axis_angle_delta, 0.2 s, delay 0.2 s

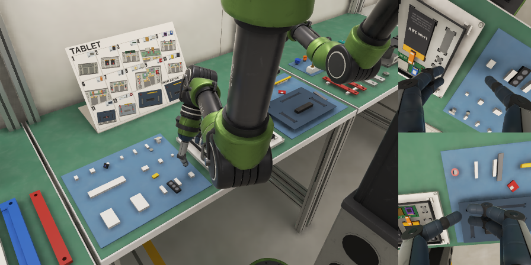R 504 -310 103, 0 0 -100, 0 -100 0, 8, tips 0 -13 129, 12 12 131, -12 12 131. L 400 91 53, 8 -15 -99, -41 90 -17, 75, tips 0 46 145, 12 -46 147, -12 -46 147. Base. Camera -180 516 722, 61 -47 -64, -60 -80 2

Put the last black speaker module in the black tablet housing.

right position: 0.0 0.0 0.0; gripper: 0.8; thumb: 0.0 0.1 0.0; index: 0.0 0.0 0.0; middle: 0.0 0.0 0.0
left position: -3.1 5.1 -0.4; rotation: 0.01 0.04 -1.00 19.2; gripper: 7.5; thumb: 0.0 0.0 -0.1; index: 0.0 0.0 0.0; middle: 0.0 0.0 0.0
base: 0.0 0.0 0.0
